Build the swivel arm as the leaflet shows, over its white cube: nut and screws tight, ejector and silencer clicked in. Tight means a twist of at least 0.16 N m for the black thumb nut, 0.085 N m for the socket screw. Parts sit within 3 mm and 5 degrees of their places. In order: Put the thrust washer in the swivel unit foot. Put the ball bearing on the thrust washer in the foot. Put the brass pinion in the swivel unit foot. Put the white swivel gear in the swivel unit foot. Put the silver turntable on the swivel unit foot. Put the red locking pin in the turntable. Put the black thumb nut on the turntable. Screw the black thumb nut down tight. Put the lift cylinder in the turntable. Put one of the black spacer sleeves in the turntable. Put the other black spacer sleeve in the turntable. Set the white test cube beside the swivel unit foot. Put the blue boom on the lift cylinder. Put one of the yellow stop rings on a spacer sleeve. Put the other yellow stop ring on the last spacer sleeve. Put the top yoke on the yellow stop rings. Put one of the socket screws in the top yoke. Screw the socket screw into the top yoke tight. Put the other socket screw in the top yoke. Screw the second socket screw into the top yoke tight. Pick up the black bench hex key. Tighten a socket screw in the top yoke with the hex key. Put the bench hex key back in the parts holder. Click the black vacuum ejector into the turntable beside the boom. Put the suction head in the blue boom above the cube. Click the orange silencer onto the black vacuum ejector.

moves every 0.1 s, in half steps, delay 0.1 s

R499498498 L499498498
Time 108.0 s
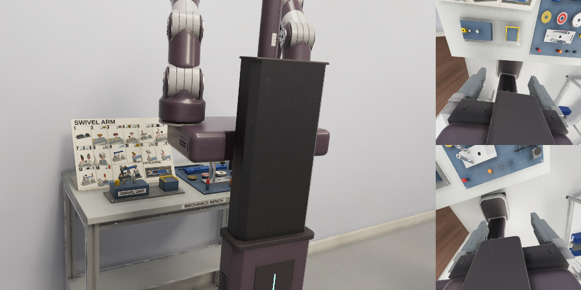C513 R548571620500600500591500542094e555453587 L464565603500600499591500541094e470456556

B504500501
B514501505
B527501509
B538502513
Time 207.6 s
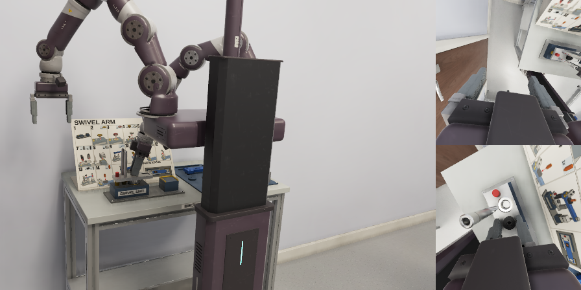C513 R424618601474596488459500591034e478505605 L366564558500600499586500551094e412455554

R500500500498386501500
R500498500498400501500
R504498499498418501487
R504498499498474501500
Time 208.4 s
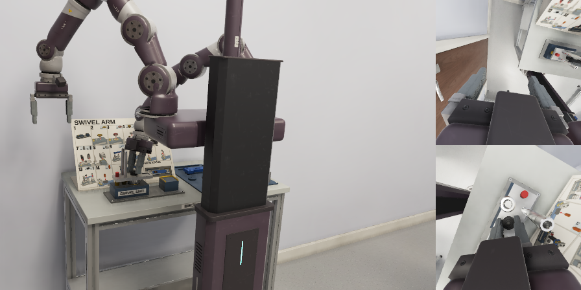C513 R424618601486595473411500546026e478511609 L366565558500600499586500551094e412455554

R502498499499616498500
R504498499499608498500
R504498499498598501500
R503498497496590501500
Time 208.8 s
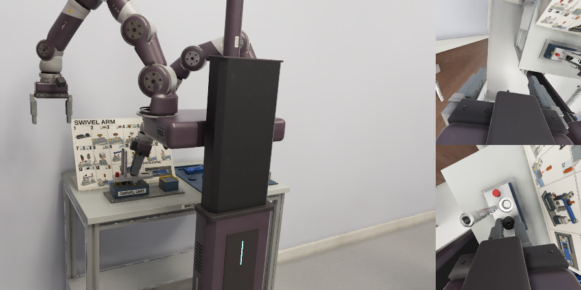C513 R424618601471596496484499599026e473501601 L365565558500600499586500551094e412455554

R503498497496584501500e435476465 Le498498501
R503498497497556499515
R503498497497494499508
R501498496496440501500
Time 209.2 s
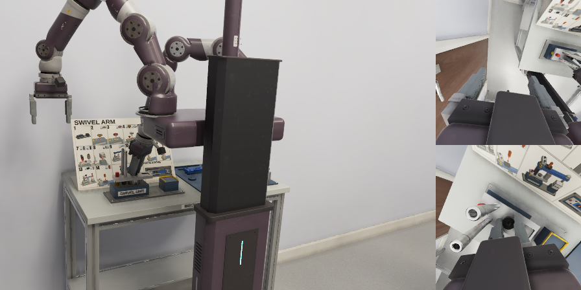C513 R424618601473596510530499595040e464497597 L365565558500600499586500551094e412454554

R502498499498412501500e570530537 Le497500499
R505498502499402498500
R502498499497394499500
R502500499498388501500e517536532 Le496502499
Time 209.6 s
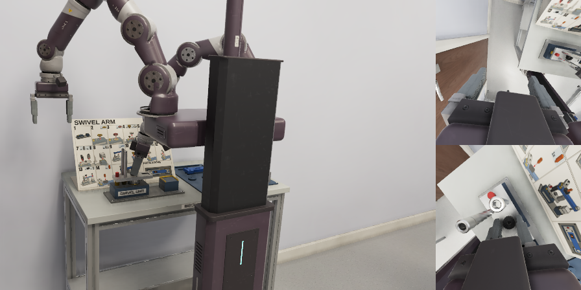C513 R424618601472596493474500597034e475502603 L366565558500600499586500551094e412454554

R502498499498386501500
R502498499498388501500
R503500501498402501500
R504500499499426503486
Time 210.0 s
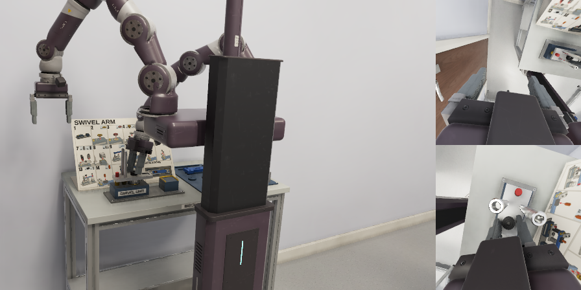C513 R424618601490595472407501536034e475511610 L365565558500600499586500551094e411454554

R504498499501488502500
R502498499500550500500
R502498499500590500500
R502498499500608500493
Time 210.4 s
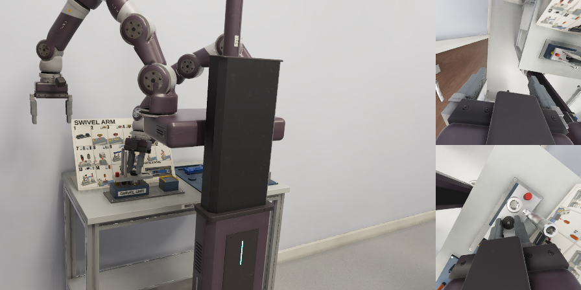C513 R424618601491595471405501532027e475511610 L366565558500600499586500551094e411454554

R502498499500614500500
R502498499499612498504
R501498497499610498500
R501498497497608499500
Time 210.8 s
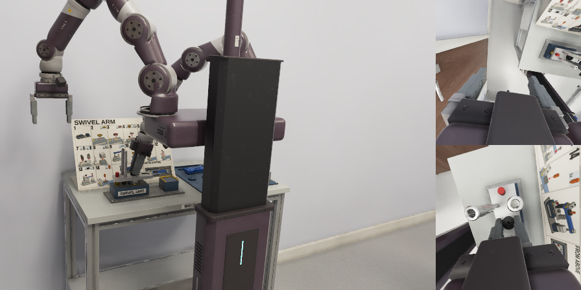C513 R424618601472595488461500592027e477504605 L366565558500600499586500551094e411454554

R501498497498598501500
R503498497498584501500
R503498497498550501490
R503498497498518501500
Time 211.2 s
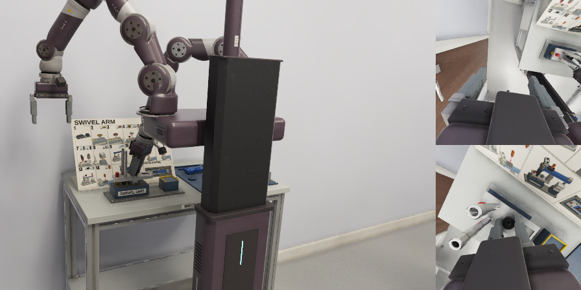C513 R424618601472595510532499595028e464497597 L365565558500600499586500551094e411454554

R503498497498504501504
hold
hold
hold
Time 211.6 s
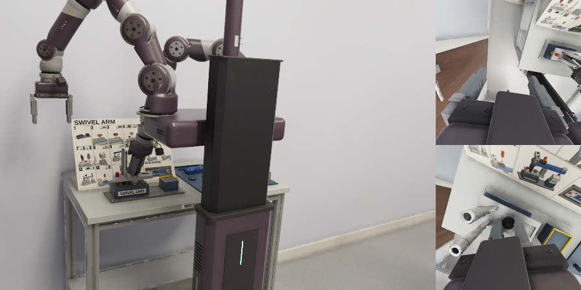C513 R424618601472595512540500592026e463497596 L366565558500600499586500551094e411454554

R503498497499468498514
R501498496497432499508
R502498499497416499500
R507498502500408500500e569534533 Le496502499
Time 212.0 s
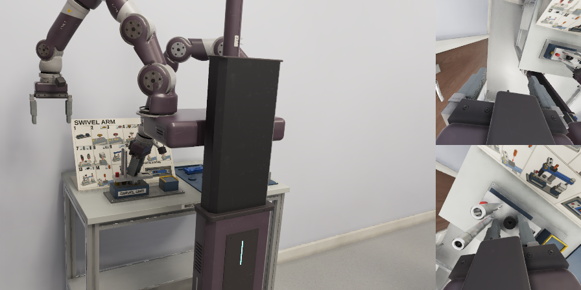C513 R424618600471596502508500600034e471500601 L365565558500600499586500551094e411454554

R505498502500400500500
R502498499500392500500
R502500499500388500500
R502500499498386501500
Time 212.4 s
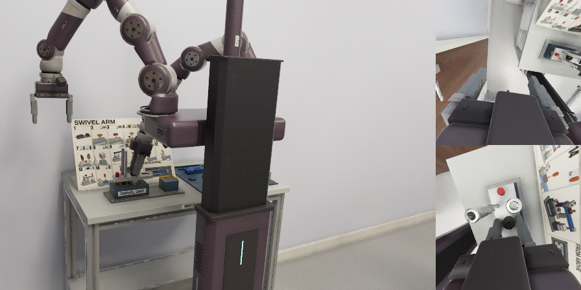C513 R424618601478596481435500576034e478508607 L366565558500600499586500551094e411454554

R502498499498394501500
R504498501498410501486
R504498499498460501500
R504500499500526500500
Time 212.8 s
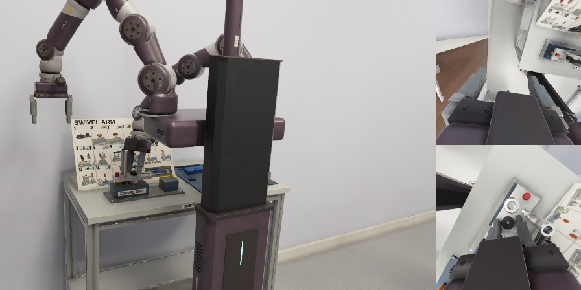C513 R424618601495595470402501519032e475513610 L365565558500600499586500551094e411454554

R499498498501578502500
R502498499500604500500
R502498499500616500500
R502498499499616498500
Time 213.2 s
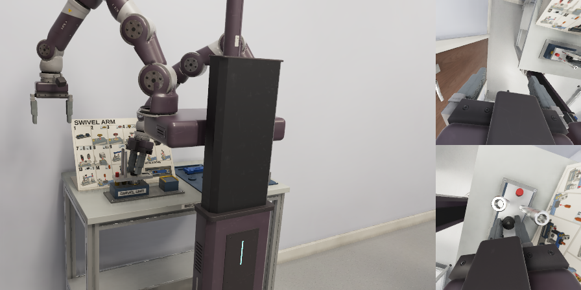C513 R424618601479595478427500568027e479507607 L366565558500600499586500551094e411454554

R502498499499610498500
R504498499499604498490
R504496499498596501500
R505498496497588499500
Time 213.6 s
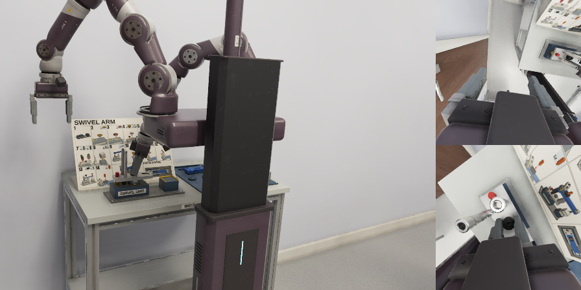C513 R424618601470595497489499599027e474501602 L366565558500600499586500551094e411454554

R505498496497576499500
R505498496497540499500
R505498496
R505498496500502500504
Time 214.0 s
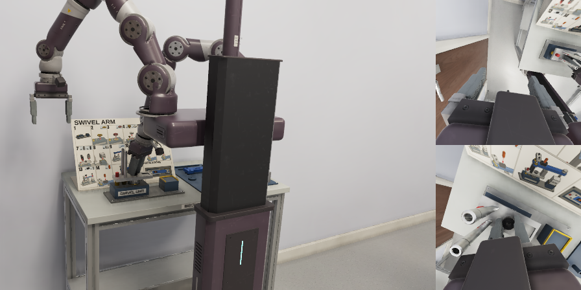C513 R424618601473595512539500592026e462497596 L365565558500600499586500551094e411454554

hold
hold
hold
hold
R505498496497466499515
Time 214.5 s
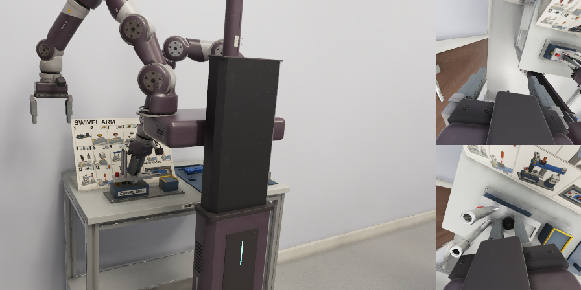C513 R424618601473595513540499592026e462497596 L365565558500600499586500551094e411454554

R502498495497432499508
R504498499499412498500e567526536 Le498500501
R505498502500404500500e571538535 Le497500497
R507500502500398500500
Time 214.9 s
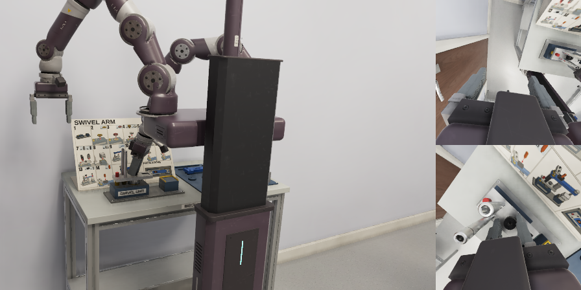C513 R423618600471596500499500600034e470500601 L366565558500600499586500551094e411454554

R504500499500390500500
R504500499499386498500
R502500499498386501500
R502500499498398501500
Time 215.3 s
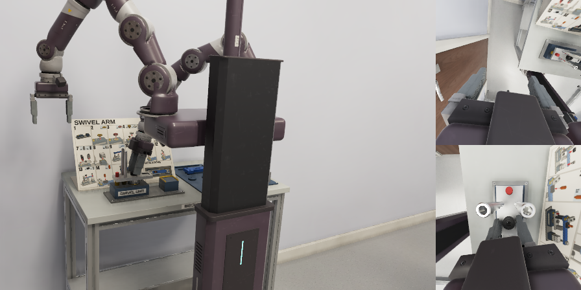C513 R424618601481596478426500567034e478508608 L366565558500600499586500551094e411454554

R503498501498414501486
R504498499498468501500
R504498499500534500500
R500498500501582502500
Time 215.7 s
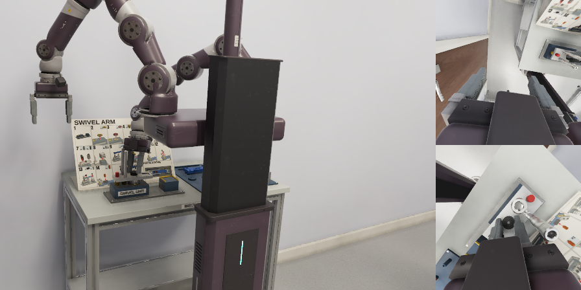C513 R424618601496595470401501516026e474513610 L365565558500600499586500551094e411454554

R500498500501608502500
R502498499500616500500
R502498499499616498492
R504498499499604498500
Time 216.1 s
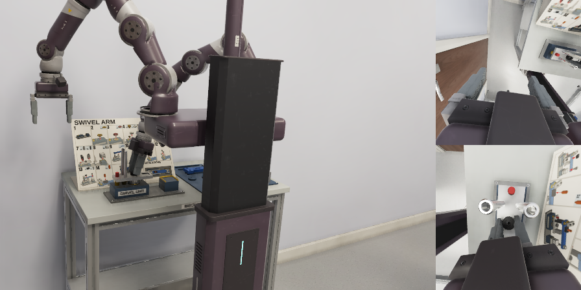C513 R424618601476595481436499577028e479507607 L366565558500600499586500551094e411454554

R504496501499588498500
R506496498497574499500
R504496499497566499500
R506498498497548499500
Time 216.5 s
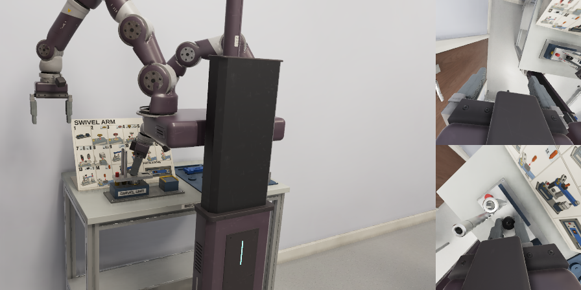C513 R424618601470595500498500600028e472500601 L365565558500600499586500551094e411454554

R506498498500522500500
hold
hold
R503498497499490498515
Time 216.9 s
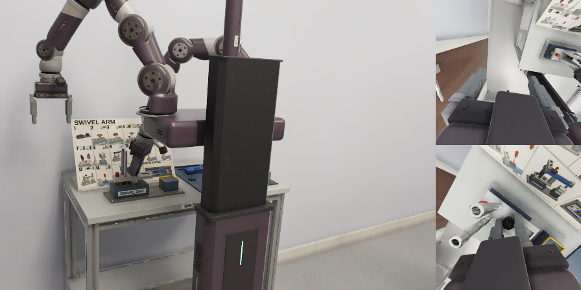C513 R424618601471595506520500598027e466498598 L365565558500600499586500551094e411454554

R503496497499474498511
R503492497498442501500
R504488499498410501500e572530532 Le497502497
R510482503500392500500e552524535 Le497502497
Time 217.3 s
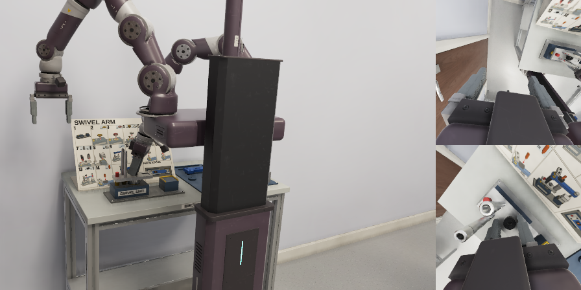C513 R423617600470595499497500600038e472500601 L365565558500600499586500551094e411454554

R510474505500388500500
R513468508507394491500
R520466510518408483500
R525470512530436477500
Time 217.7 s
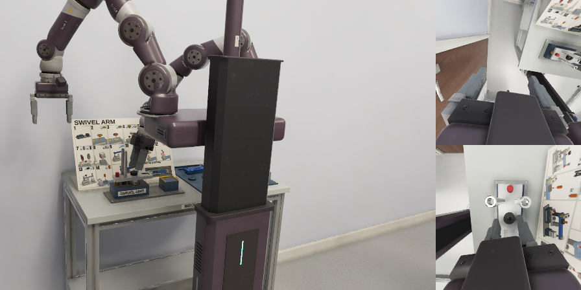C513 R426612602482596480426500567038e479502607 L366565558500600499586500551094e411454554

R531474515538464476500
R521482512527486486500
R508492504511498496500
R503498501
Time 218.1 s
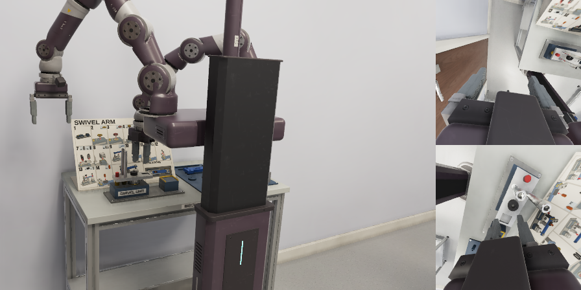C513 R430607604500600499408500539038e477497603 L366565558500600499586500551094e411454554

hold
hold
hold
R504490499
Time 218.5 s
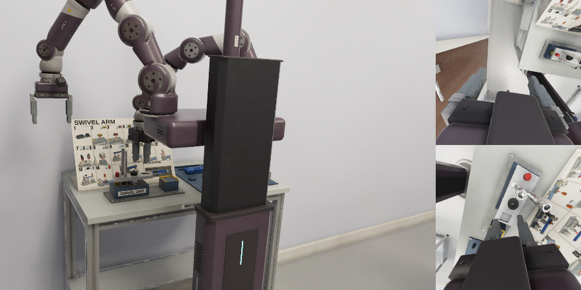C513 R430607605500600500408500540038e476497603 L365565558500600499586500551094e411454554

R509482501
R537484515500504500500
R567490530500508500504
R590498539500512500500e547472520
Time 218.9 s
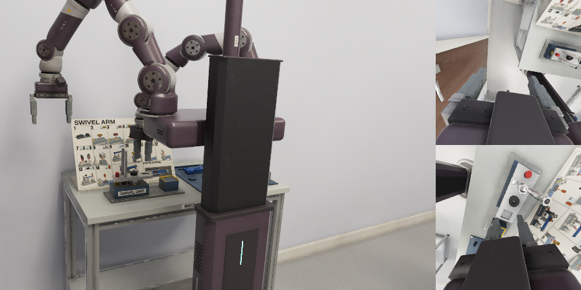C513 R433604606500600500409500541038e479494603 L365565558500600499586500551094e411454554

R599506542502514499500e552482522
R602510543502514499500e548482523 Le497502499
R602510543499512498500e547484526
R602508545499512498500e543484527 Le500500500
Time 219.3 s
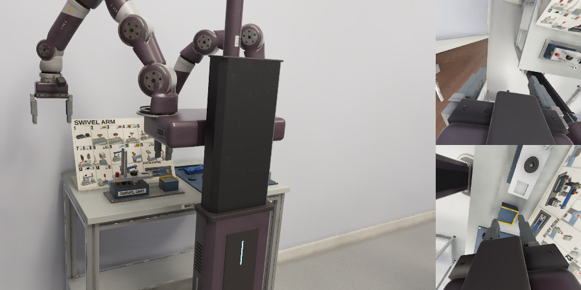C513 R456606617499600500414500551042e492488610 L366565558500600499586500551094e411454554

R602508545501514497500
R604510544501514497500e531486534 Le501500502
R604510542501512497500e528488539 Le501500502
R602510543502512499500e528490545 Le501500502
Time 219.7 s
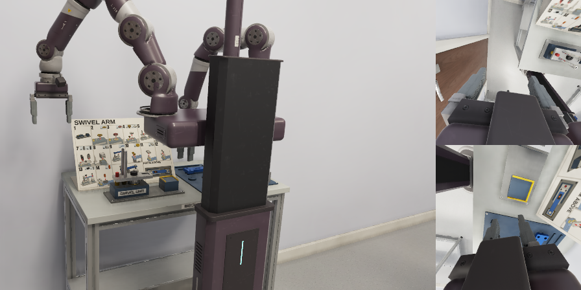C513 R477608627500600499419500559042e500485618 L366565558500600499586500551094e411454554

R600510544502514499500e537494544
R602508545501514497500e547500545
R602508545501512497500
R604510542501512497500
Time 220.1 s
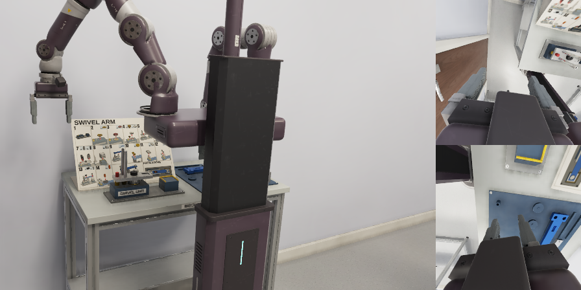C513 R496609635499600500425500566042e507484626 L365565558500600499586500551094e411454554

R602510543499514498500
R600508546500514500500
R599506548500512500500
R599504548501512497500
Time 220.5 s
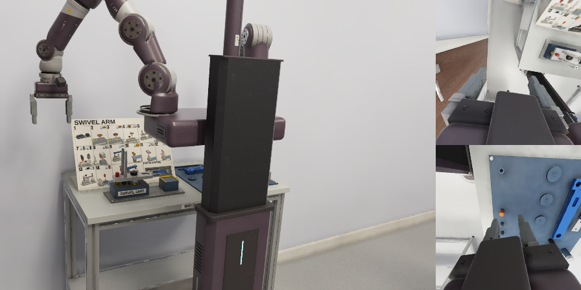C513 R520613646499600499432500574042e525486644 L365565558500600499586500551094e411454554

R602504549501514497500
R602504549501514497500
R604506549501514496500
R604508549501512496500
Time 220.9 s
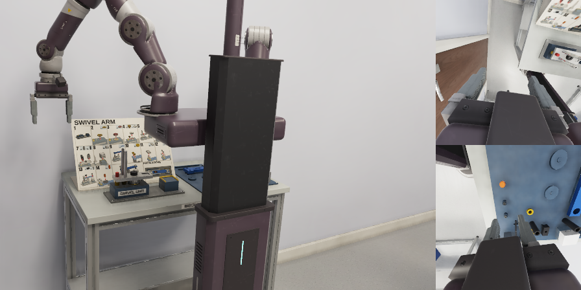C513 R541614656499600499440500580042e544488651 L366565558500600499586500551094e411454554

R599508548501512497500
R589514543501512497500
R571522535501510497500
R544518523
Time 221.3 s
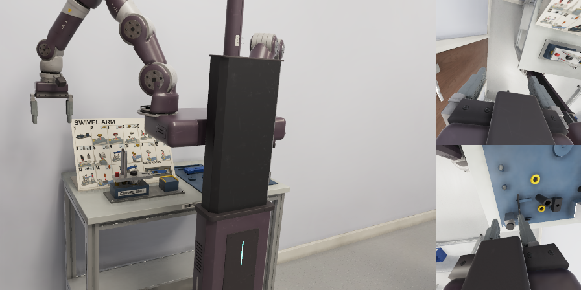C513 R561618665499600499447500585042e561492659 L366564558500600499586500551094e411454554

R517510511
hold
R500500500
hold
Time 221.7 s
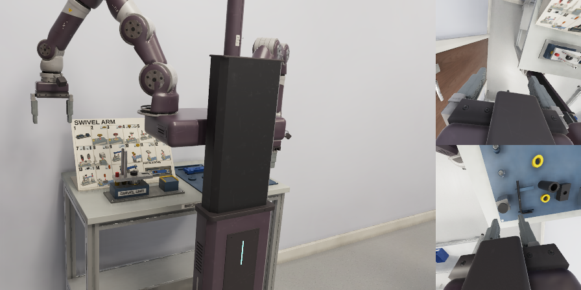C513 R564620667500600499449500586042e562494659 L366564558500600499586500551094e411454554

hold
R502490499
R502482499500504500500
R496482495500528500500
